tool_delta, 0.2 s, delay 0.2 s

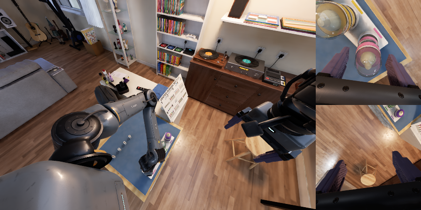R 253 311 97, 0 100 0, -42 0 91, 94. L -58 831 75, 0 100 0, 11 0 -99, 76. Base. Camera 1735, 0 81 58, 100 0 0

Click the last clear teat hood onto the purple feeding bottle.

L501499483500500500500 B500500500
